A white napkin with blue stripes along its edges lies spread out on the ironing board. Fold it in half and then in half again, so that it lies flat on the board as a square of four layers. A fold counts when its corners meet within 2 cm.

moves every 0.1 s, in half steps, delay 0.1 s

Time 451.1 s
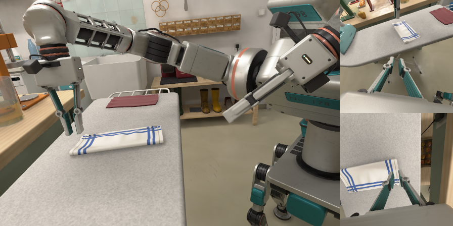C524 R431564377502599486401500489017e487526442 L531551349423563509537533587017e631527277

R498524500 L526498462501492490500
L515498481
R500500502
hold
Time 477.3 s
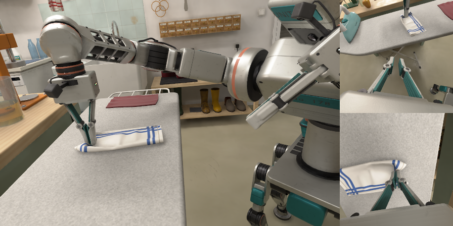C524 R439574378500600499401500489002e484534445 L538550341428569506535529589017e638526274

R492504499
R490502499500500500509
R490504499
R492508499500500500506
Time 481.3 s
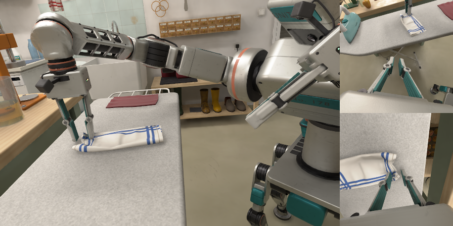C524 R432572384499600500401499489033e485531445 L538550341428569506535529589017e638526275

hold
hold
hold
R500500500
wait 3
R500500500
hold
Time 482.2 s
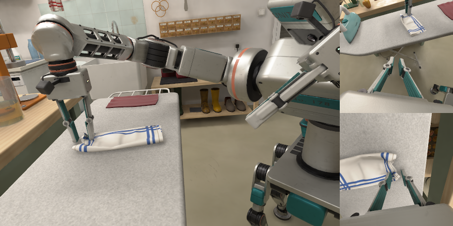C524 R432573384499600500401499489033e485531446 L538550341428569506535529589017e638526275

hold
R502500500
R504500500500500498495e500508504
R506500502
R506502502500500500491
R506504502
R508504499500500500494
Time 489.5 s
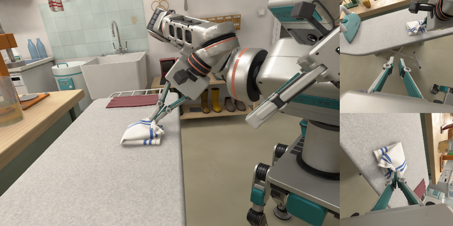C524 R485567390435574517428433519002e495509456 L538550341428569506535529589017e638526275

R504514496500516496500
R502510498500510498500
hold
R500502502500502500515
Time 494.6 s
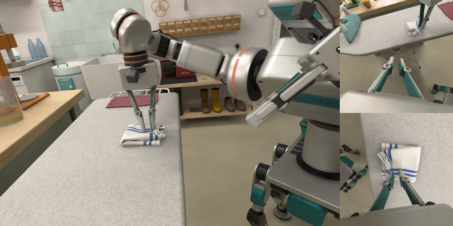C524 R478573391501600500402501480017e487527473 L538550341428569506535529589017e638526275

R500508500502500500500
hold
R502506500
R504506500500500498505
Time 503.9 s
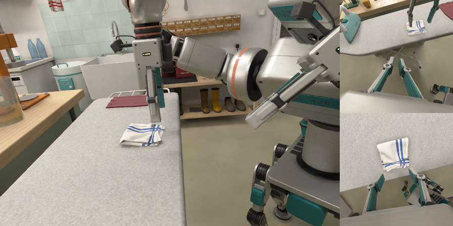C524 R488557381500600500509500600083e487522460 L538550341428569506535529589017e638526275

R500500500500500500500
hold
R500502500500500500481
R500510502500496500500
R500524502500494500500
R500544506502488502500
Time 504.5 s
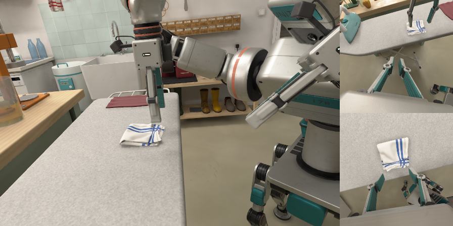C524 R488558381500600500508500600077e487522460 L538550341428569506535529589017e638526275

R500560506504484502500e486532507
R500564506504484502500e484538507
R500558504502488500500
R500542502
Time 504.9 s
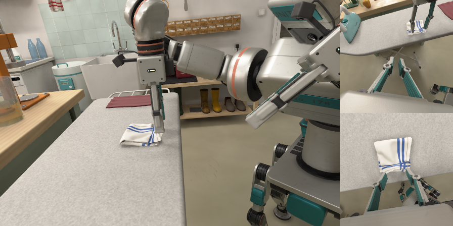C524 R488568382499600502500498600064e485527461 L538550341428569506535529589017e638526275

R500528500
R500516500
hold
hold
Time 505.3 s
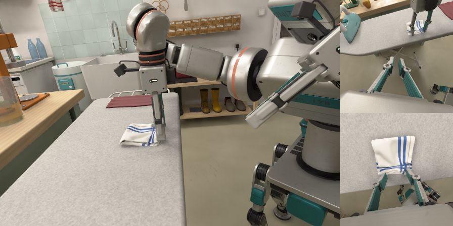C524 R488573382499600502498498600064e484531462 L538550341428569506535529589017e638526275

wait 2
R500506498
R500512496
R500516496
R500516498
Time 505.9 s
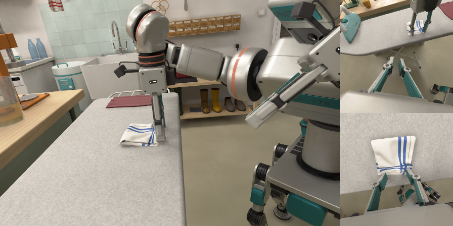C524 R488573382499600501498499600064e484531462 L538550341428569506535529589017e638526275

hold
R500512500502500498500
hold
hold
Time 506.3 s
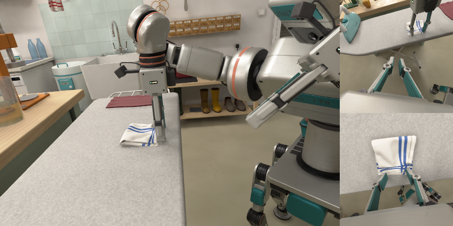C524 R488573382499600501498499600064e484531462 L538550341428569506535529589017e638526275

hold
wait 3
R498510500
R498508502500500498500
R498508500500502498500
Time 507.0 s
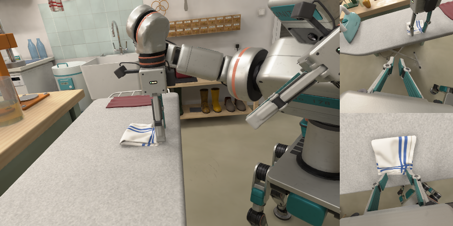C524 R488573382500600501498499600064e484531462 L538550341428569506535529589017e638526275

R498508498500504498503
R498510496500506498500
R496512494500506498507
R496510494500506500500
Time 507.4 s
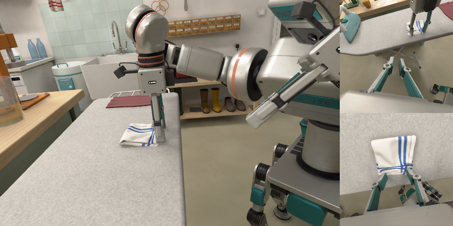C524 R488573381500600501500499600070e484532462 L538550341428569506535529589017e638526275

R498508494502506500500
R497508492500506500500
R497508492500506500506
hold
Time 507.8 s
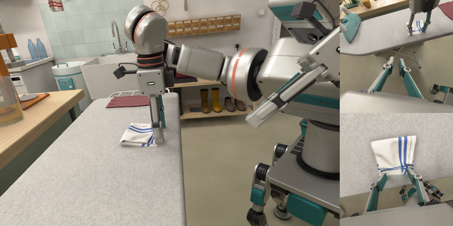C524 R487574381500600501504499600075e484531461 L538550341428569506535529589017e638526275

R498508498
hold
hold
R498498498
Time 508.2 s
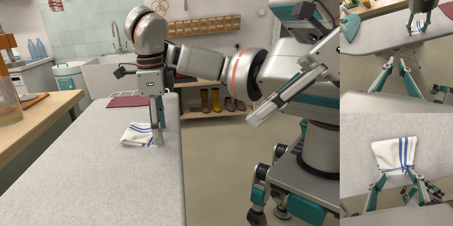C524 R487574380500600501505499600077e484531460 L538550341427569506535529589017e638526275

R500482498500500498503 L500502500500500500507
R500454498498498498500
R504426500498496498518 L500498500500500500539
R510400499498492500500e524444492
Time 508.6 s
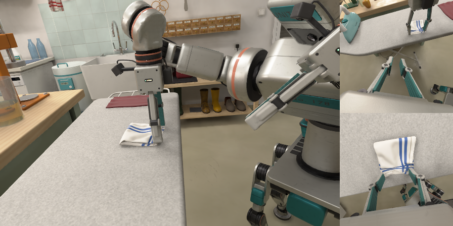C524 R487570380501600501505499600087e484530460 L538550341428569506535529589028e638526275

R514388497498488500519e531432484 L500502500500500500540
R520384495500484500500e537428481 L500504498500500498540
R522384495500484500521e545420483 L500502500500500500540
R524394496500484500500e543428481 L500498500500500500536
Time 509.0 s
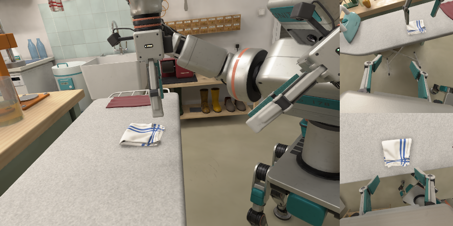C524 R489551379501600500497500600118e489519458 L538550341428569505535529589101e638526275

R520414497500486500500
R512442497500490500500
R508462499500494500500
R504480500
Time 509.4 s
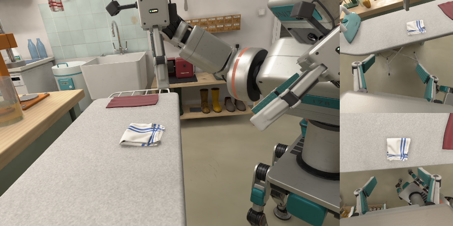C524 R493536379501600500490500599130e496508455 L537550341428569505535529589130e638525275

hold
hold
hold
hold
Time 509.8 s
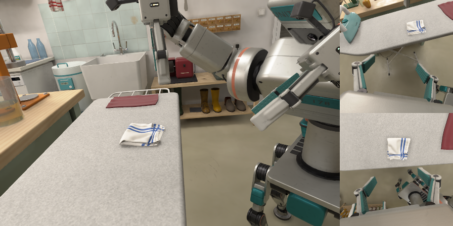C524 R493534379501600500489500599130e498506455 L538550341428569505535529589130e638526275

hold
hold
hold
hold
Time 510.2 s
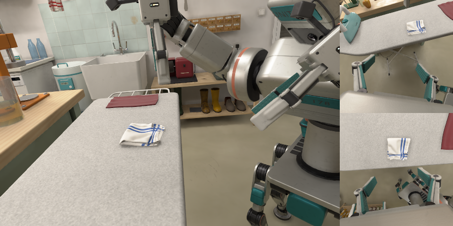C524 R493534379501600500489500599130e498506455 L538550341428569505535529589130e638526275

hold
hold
hold
hold
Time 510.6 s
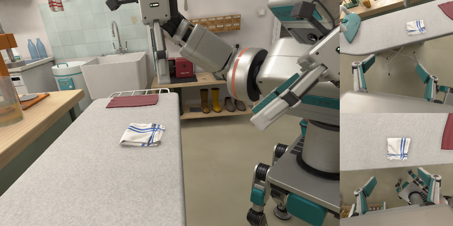C524 R493534379501600500489500599130e497506455 L538550341428569505535529589130e638526275

done
